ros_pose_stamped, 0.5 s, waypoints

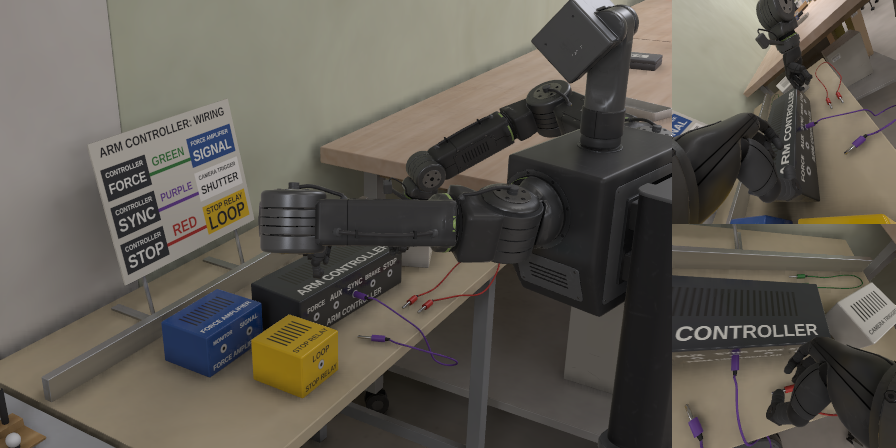R 547 -66 944, -29 45 -84, 78 -40 -48, 14, tips 14 21 91, 14 58 91, 6 36 63, -8 34 55, -18 33 50. L 519 172 1002, 8 -12 -99, -55 82 -14, 14, tips 14 -21 91, 14 -58 91, 5 -37 62, -8 -34 56, -18 -33 50. Base. Camera -608 1172 1736, 68 -62 -39, -68 -73 -1
right_pose: {position: {x: 0.5466, y: -0.0659, z: 0.9443}, orientation: {x: -0.835, y: -0.473, z: 0.014, w: 0.280}}
right_gripper: {position: 0.0139}
right_thumb: {thumb_x: 0.0142, thumb_y: 0.0206, thumb_z: 0.0906}
right_index: {index_x: 0.0141, index_y: 0.0581, index_z: 0.0914}
right_middle: {middle_x: 0.0056, middle_y: 0.0362, middle_z: 0.0625}
right_ring: {ring_x: -0.0080, ring_y: 0.0335, ring_z: 0.0554}
right_little: {little_x: -0.0178, little_y: 0.0332, little_z: 0.0497}
left_pose: {position: {x: 0.5190, y: 0.1719, z: 1.0015}, orientation: {x: -0.288, y: 0.955, z: -0.067, w: 0.020}}
left_gripper: {position: 0.0141}
left_thumb: {thumb_x: 0.0143, thumb_y: -0.0207, thumb_z: 0.0907}
left_index: {index_x: 0.0142, index_y: -0.0580, index_z: 0.0914}
left_middle: {middle_x: 0.0055, middle_y: -0.0370, middle_z: 0.0621}
left_ring: {ring_x: -0.0083, ring_y: -0.0338, ring_z: 0.0560}
left_little: {little_x: -0.0179, little_y: -0.0331, little_z: 0.0498}
base: {forward: 0.0000, left: 0.0000, turn_left: 0.000}

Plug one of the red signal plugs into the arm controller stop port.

right_pose: {position: {x: 0.5408, y: -0.1034, z: 0.9207}, orientation: {x: -0.753, y: -0.642, z: 0.009, w: 0.148}}
right_gripper: {position: 0.0141}
right_thumb: {thumb_x: 0.0141, thumb_y: 0.0205, thumb_z: 0.0906}
right_index: {index_x: 0.0142, index_y: 0.0585, index_z: 0.0915}
right_middle: {middle_x: 0.0056, middle_y: 0.0362, middle_z: 0.0626}
right_little: {little_x: -0.0176, little_y: 0.0332, little_z: 0.0498}
left_pose: {position: {x: 0.5189, y: 0.1717, z: 1.0013}, orientation: {x: -0.288, y: 0.955, z: -0.066, w: 0.020}}
left_gripper: {position: 0.0143}
left_thumb: {thumb_x: 0.0142, thumb_y: -0.0209, thumb_z: 0.0907}
left_index: {index_x: 0.0140, index_y: -0.0576, index_z: 0.0918}
left_middle: {middle_x: 0.0055, middle_y: -0.0370, middle_z: 0.0620}
left_ring: {ring_x: -0.0083, ring_y: -0.0337, ring_z: 0.0564}
left_little: {little_x: -0.0177, little_y: -0.0332, little_z: 0.0498}
base: {forward: 0.0000, left: -0.0001, turn_left: 0.000}
